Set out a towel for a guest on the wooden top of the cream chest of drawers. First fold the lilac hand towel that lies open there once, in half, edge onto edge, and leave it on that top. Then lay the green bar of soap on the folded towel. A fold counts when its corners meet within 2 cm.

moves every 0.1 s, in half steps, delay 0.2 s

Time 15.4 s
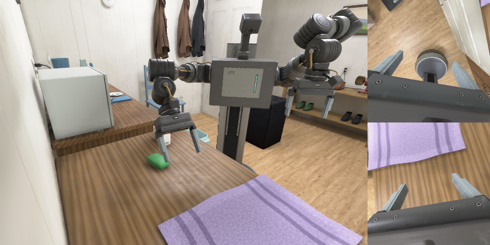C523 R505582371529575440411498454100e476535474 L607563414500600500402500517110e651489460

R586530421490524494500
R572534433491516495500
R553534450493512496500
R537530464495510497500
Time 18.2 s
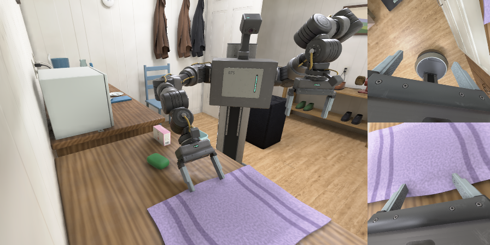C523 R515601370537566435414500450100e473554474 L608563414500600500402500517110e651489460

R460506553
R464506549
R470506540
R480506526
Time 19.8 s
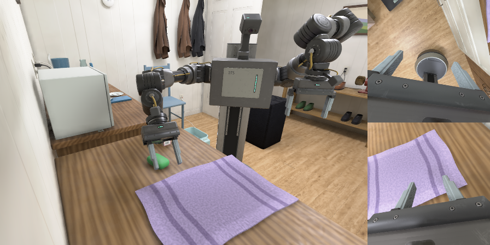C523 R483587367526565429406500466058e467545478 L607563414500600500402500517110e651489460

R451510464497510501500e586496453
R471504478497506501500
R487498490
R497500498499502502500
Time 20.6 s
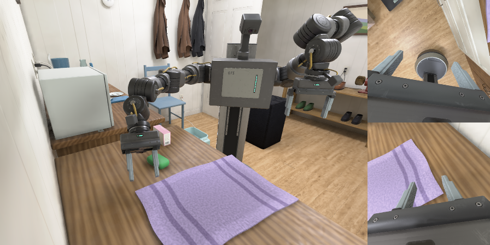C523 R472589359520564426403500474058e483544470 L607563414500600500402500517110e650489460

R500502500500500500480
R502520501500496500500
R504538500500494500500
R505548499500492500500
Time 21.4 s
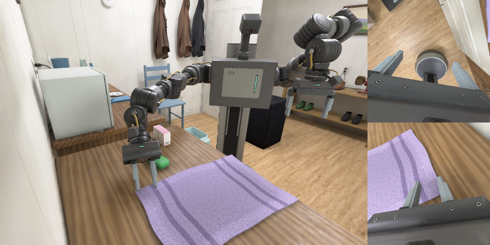C523 R473599359523565427405500469038e484550469 L607563414500600500402500517110e651489460

R500506500
hold
hold
hold
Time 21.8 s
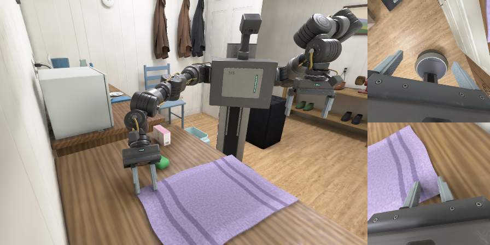C523 R473601359523564427405500469038e484551469 L607563414500600500402500517110e651489460

R500502500500500500490
R500502500500500500490
R500502500500500500490
R500502500500500500490
R500502500500500500490
R500502500500500500490
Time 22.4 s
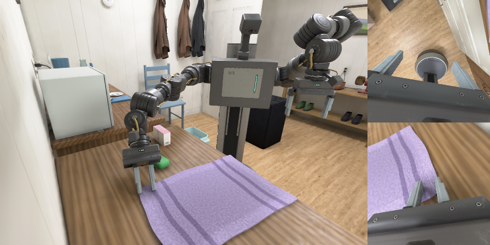C523 R473601359523564427405500469023e483551469 L607563414500600500402500517110e651489460

R500502500502500501491
R500502500502500501494
hold
hold
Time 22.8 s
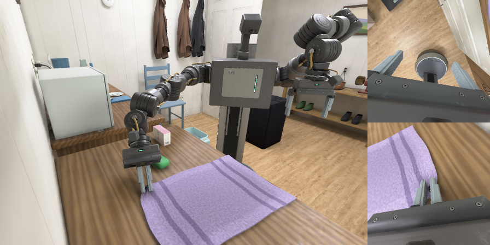C523 R473601359523564427405500469004e484551469 L607563414500600500402500517110e650489460

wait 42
R509480508497496510500
R523454516493490519500
R538424527491484532500
R552414538490482536500
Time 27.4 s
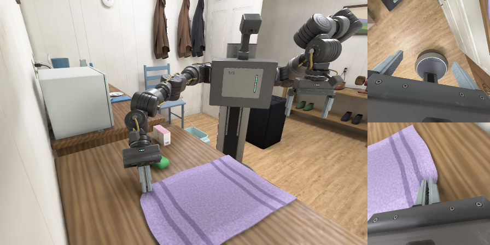C523 R474599360522564427405496468004e476549472 L608564414500600500402500517110e651489460

R567416544489482538500
R577426550489482538500
R583442553492482537500
R585454557493482535500
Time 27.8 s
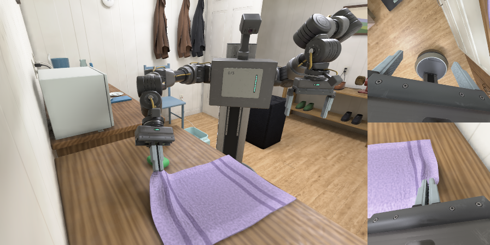C523 R485583367514564424414470459004e463541481 L607563414500600500402500517110e650489460

R591468558493484535500
R592478561493484535500
R595494560494484538500e521466492
R594506562496482539500e533466483
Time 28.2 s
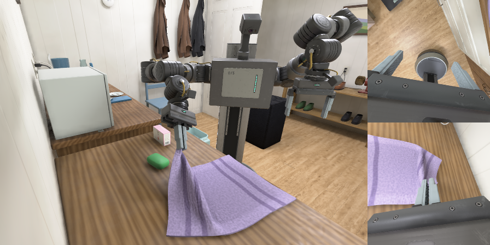C523 R502574378507562422429448452004e462534483 L607563414500600500402500517110e650489460

R593522559496484539500
R588532559496484539500
R583548553497484540500
R576560552499484541500
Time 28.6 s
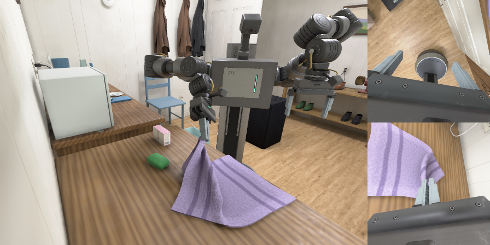C523 R520576390499560420452430448004e470529478 L607563414500600500402500517110e650489460

R565566543498486538500e579500460
R552566533498486536500e579490468
R535556523499488530500e572482475
R521546515500492523500e557490482
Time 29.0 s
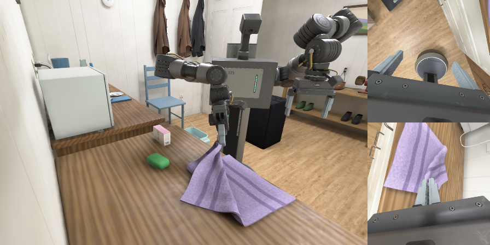C523 R535588399492557418478419445004e485529471 L607563414500600500402500517110e651489460

R511526509
R502512504501498505500
hold
R497500501500500500500
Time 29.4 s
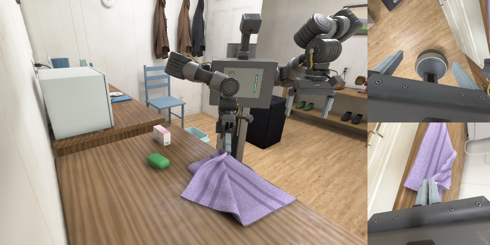C523 R539595402489556418492417445004e493527468 L607563414500600500402500517110e651489460

hold
hold
R500500500500500500526
hold
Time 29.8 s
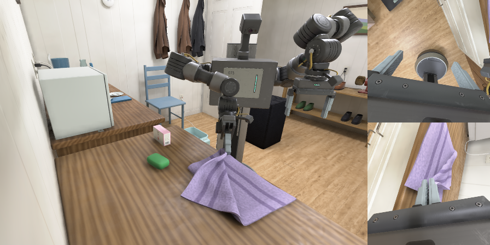C523 R539595402489556418492417445004e493528468 L607563414500600500402500517110e651489460

hold
hold
hold
hold
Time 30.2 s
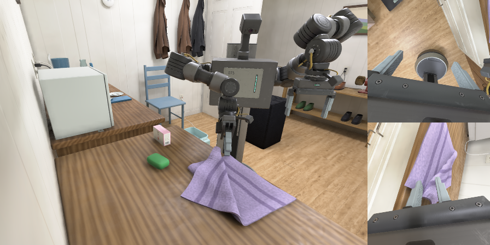C523 R539595402489556418492417445030e493528468 L607563414500600500402500517110e651489460

R503500502
R517498510e525484496
R532494521e551466495
R546484529e573446499
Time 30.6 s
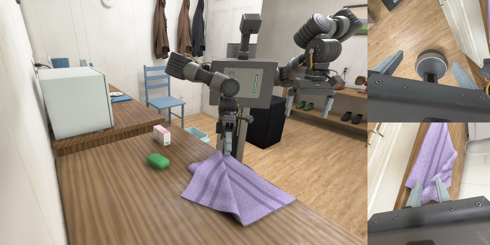C523 R540596403489556418492417445030e494527468 L607563414500600500402500517110e651489460

R551476532e582432506
R540464526e574426516
R528460519e555432521
R513470510e530456515
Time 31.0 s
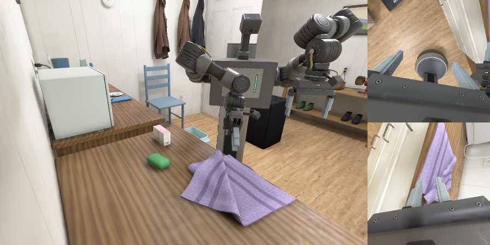C523 R549591408489556418493417445030e509514469 L608563414500600500402500517110e650489460

hold
hold
hold
hold
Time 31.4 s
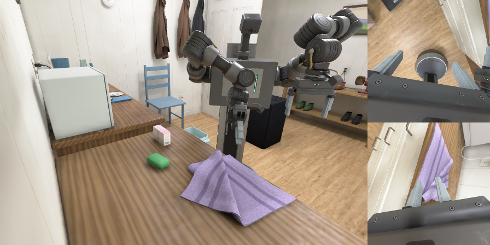C523 R550588410489556418492417445030e513509471 L607563414500600500402500517110e651489460

hold
Re488518493
Re479534488
R496498495501506494528 L506500501
R486488485500518479500 L524500507
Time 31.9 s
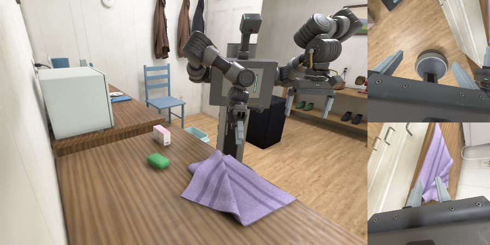C523 R551587410489556418493417445030e510512469 L608563414500600500402500517110e651489460

R473478468501534463500 L546498513
R454474448501546452500 L558500516
R438476429500554444500 L558500516
R422482412498556443500 L556502515
